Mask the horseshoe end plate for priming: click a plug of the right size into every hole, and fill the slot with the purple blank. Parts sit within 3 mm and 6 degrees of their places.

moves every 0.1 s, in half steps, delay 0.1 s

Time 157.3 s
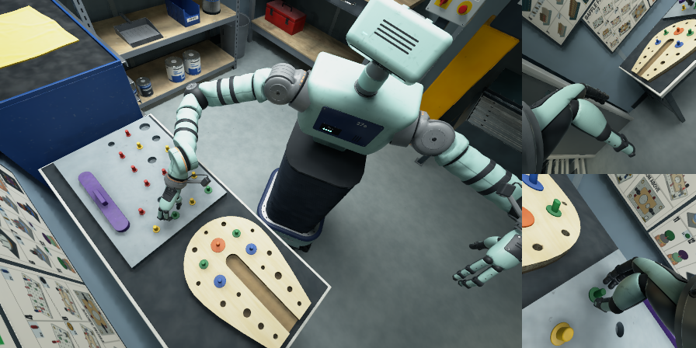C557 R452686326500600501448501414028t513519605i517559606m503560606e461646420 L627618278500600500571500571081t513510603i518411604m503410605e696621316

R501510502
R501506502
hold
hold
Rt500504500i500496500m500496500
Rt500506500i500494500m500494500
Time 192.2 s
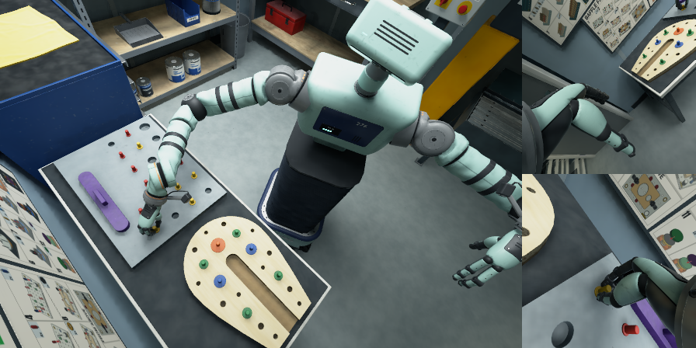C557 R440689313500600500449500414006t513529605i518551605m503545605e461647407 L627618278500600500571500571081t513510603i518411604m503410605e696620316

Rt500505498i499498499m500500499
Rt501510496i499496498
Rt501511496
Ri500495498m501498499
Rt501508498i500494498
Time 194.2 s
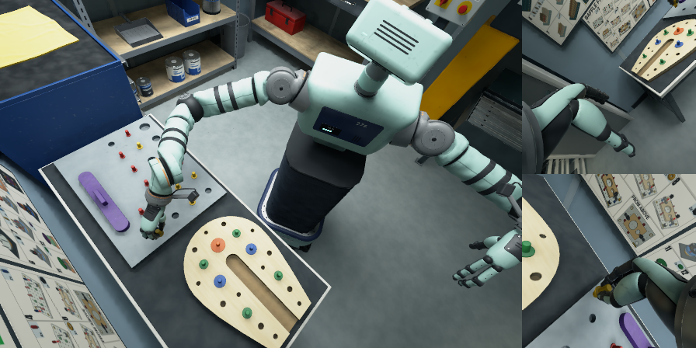C557 R452671301499600498454498411003t513531604i518550605m504544605e460642396 L627618278500600500571500571081t513510603i518411604m503410605e696620316

R575500436496488501500
R574500439494488502500
R575498441494488502500
R575496441496488501500
R577494437496488501500
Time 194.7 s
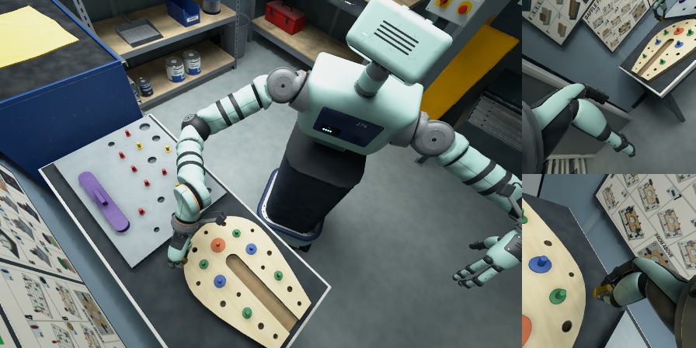C557 R470672285498600495464494407003t513531604i518550605m504544605e466646383 L627618278500600500571500571081t513510603i518411604m503410605e696620316

R578494431494488502500
R578496434494488502500
R575502441496490501500
R563514451496490501500
R549528462496492501500
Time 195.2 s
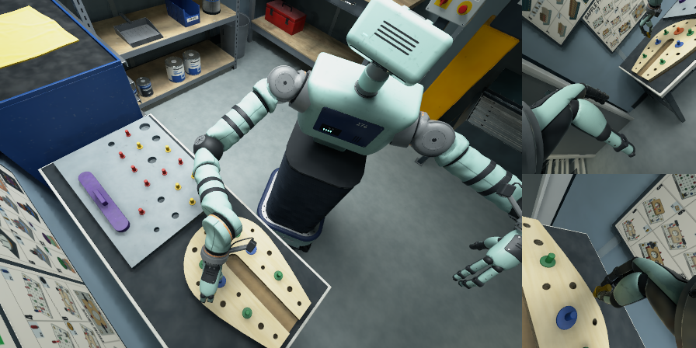C557 R493673265497600491475491404003t513531604i518550605m504544605e480648362 L627618278500600500571500571081t513510603i518411604m503410605e696620316

R530536479
R512538493497498500500
R503530500
R500520503
hold
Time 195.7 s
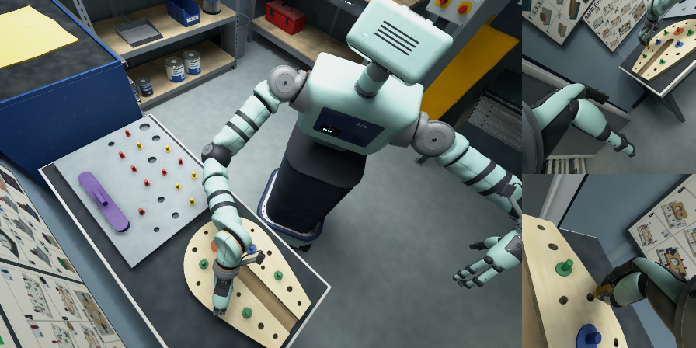C557 R497682262497599490477489403003t513531604i518550605m504544605e484651360 L627618278500600500571500571081t513510603i518411604m503410605e696620316

hold
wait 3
R497498502
hold
R498496504
hold
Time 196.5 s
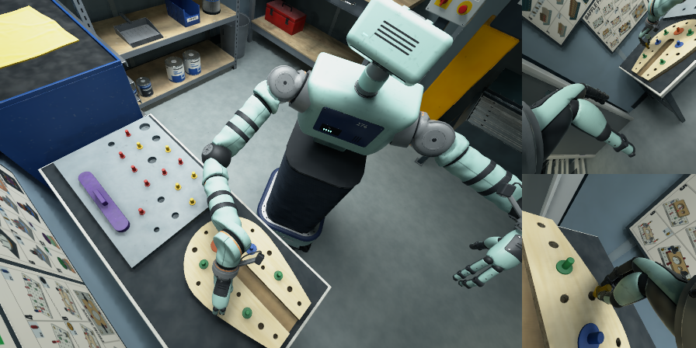C557 R497683262498599489477489403003t513531604i518550605m504544605e484652361 L627618278500600500571500571081t513510603i518411604m503410605e696620316

hold
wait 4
Rt502507498
hold
R501498502503500498500
R503500500508500497500
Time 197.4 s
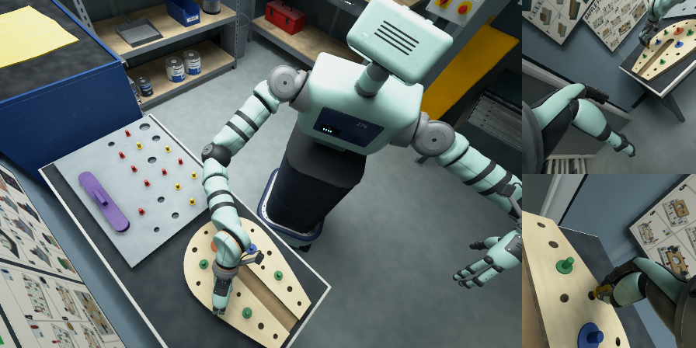C557 R497683262498599489477489403003t513531604i518550605m504544605e484652361 L627618278500600500571500571081t513510603i518411604m503410605e696620316

R503502500506500498500
R501504502
R500506503
R498508504
R498510504
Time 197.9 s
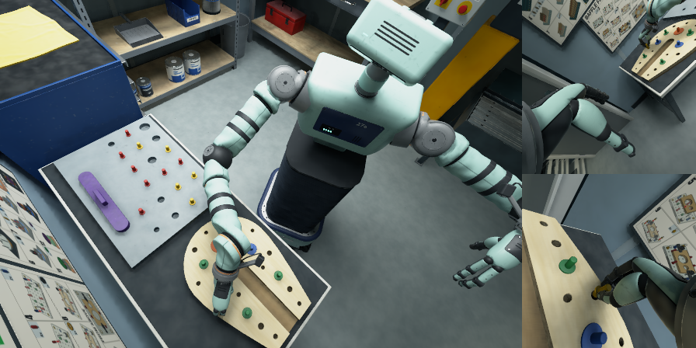C557 R497685262499600493477493403003t514531604i518550605m504544605e485652360 L627618278500600500571500571081t513510603i518411604m503410605e696620316

R499510506
R500508503
R500506503
R500502503
R500500503
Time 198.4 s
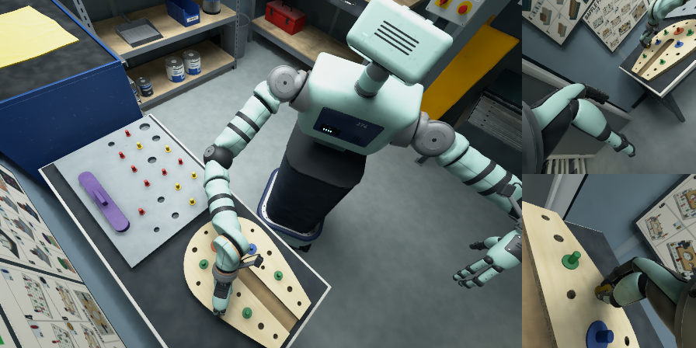C557 R497687262499600493477493403003t514531604i518550605m504544604e485653360 L627618278500600500571500571081t513510603i518411604m503410605e696620316

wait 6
Rt500507498i499493498m500499500
hold
R500500503
R501504502
R501506502
R500508503
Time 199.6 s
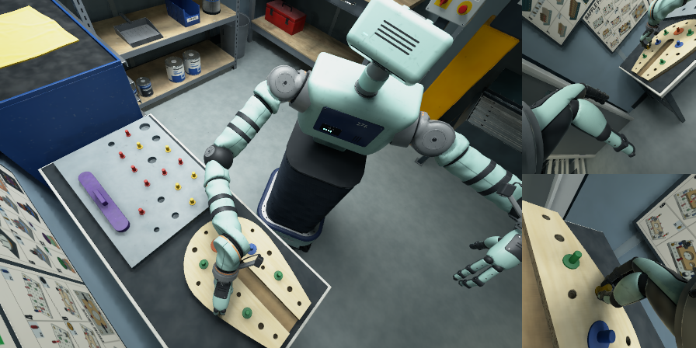C557 R497688262499600493477493403003t513531604i518550605m504544605e485653360 L627618279500600500571500571081t513510603i518411604m503410605e696620316

R500508503502500499500
hold
R500504503
R500500503
R500496503
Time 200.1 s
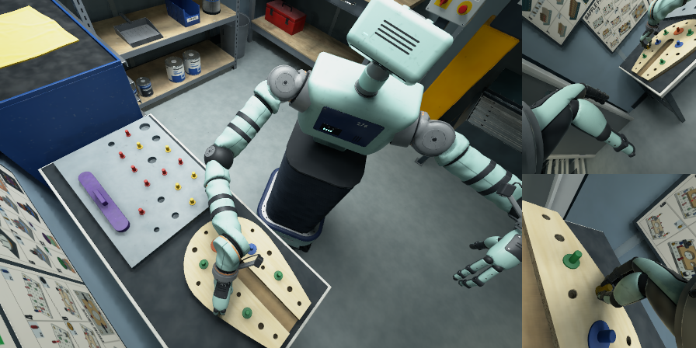C557 R497688262500600493477493403003t513531604i518550605m504543605e485653360 L627618278500600500571500571081t513510603i518411604m503410605e696621316

R500492503
R501492502
R501492502
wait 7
Rt500505499i500496499
Rt500501500i500499500m500500499
Rt500499500i500501500m500501500
Rt500499500i500501500m500502500
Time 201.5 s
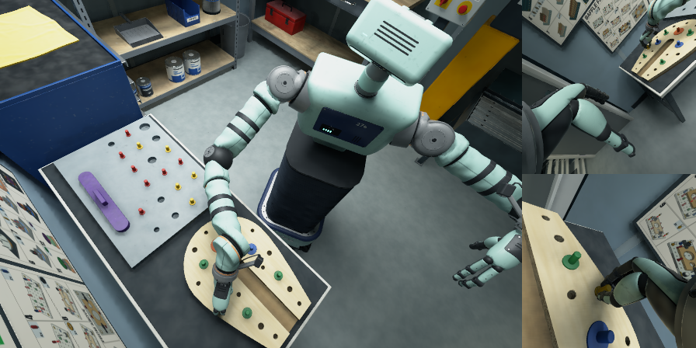C557 R497687262500600494477494403005t513530605i518551606m504544605e485653360 L627618278500600500571500571081t513510603i518411604m503410605e696620316

Rt500498499i500502499m500502500
Rt500497500i500503500m500503500
Rt500494500i500507500m500510500
Rt500491500i500509500m500514499
Ri500506500m500514500
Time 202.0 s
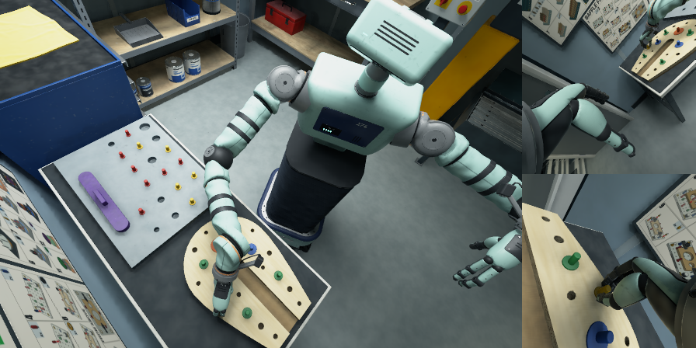C557 R497687262500600494477494403016t512525605i518556606m504551605e485653360 L627618278500600500571500571081t513510603i518411604m503410605e696620316

Ri500502500m500507500
Rm500501501
hold
hold
hold
R500488503
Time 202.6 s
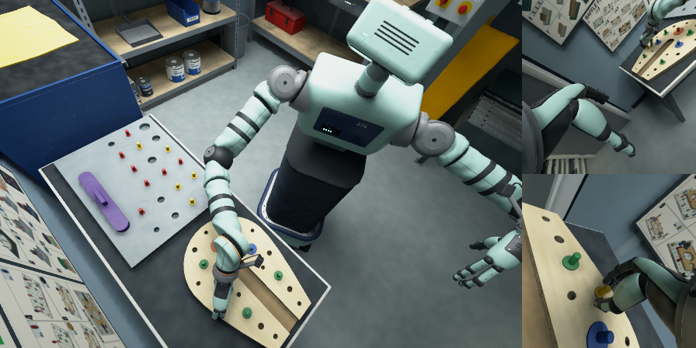C557 R497687262500600494477494403028t512519604i518560605m504560605e485653360 L627618278500600500571500571081t513510603i518411604m503410605e696620316

R500478503
R500468503
R499460506
R493456521500502500500
R485456540500504500500
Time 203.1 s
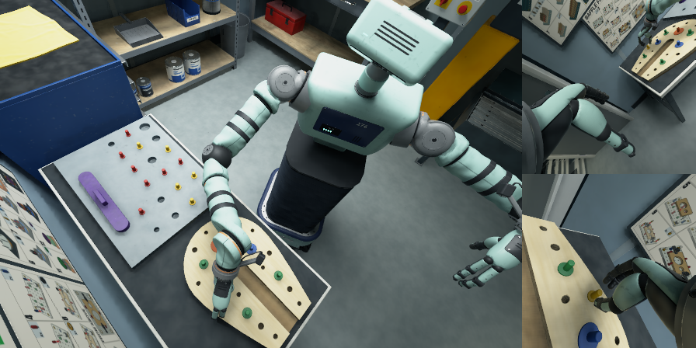C557 R497679264499600493476493403028t512519604i518560605m504560605e483650360 L627618278500600500571500571081t513510603i518411604m503410605e696620316

R474466564502506499500
R463478582503508500500
R455488591504510499500
R452494594503512498500
R453498593504512499500
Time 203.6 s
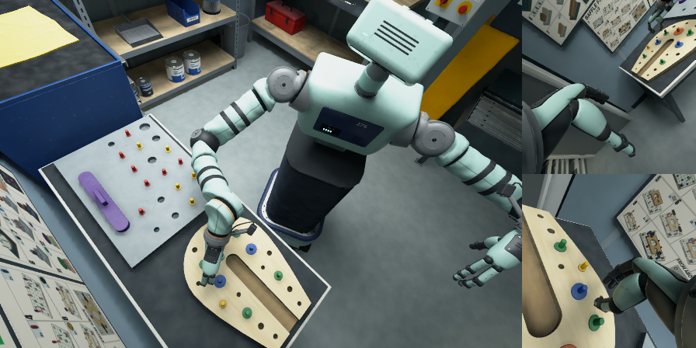C557 R487673285499600494468494405028t512519604i518560605m504560605e471651378 L627618278500600500571500571081t513510603i518411604m503410605e696620316

R457500590504510499500
R459500591504510499500
R462498594504510499500
R462496594504512499500
R462496591504512499500
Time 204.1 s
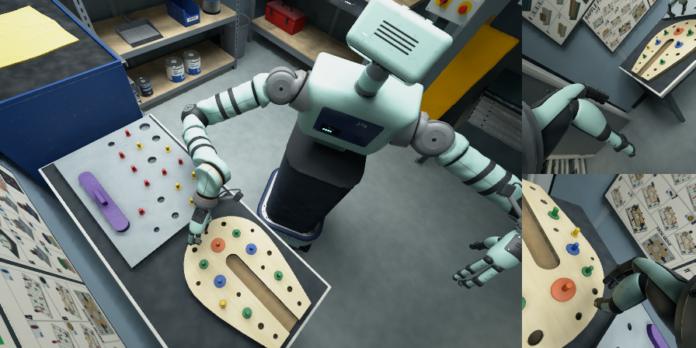C557 R477674307499600496460496409028t512519604i518560605m504560605e463648396 L627618278500600500571500571081t513510603i518411604m503410605e696621316

R464498590504510499500
R463502592504510499500
R464506584504510499500
R467512572504510499500
R473524557503508500500
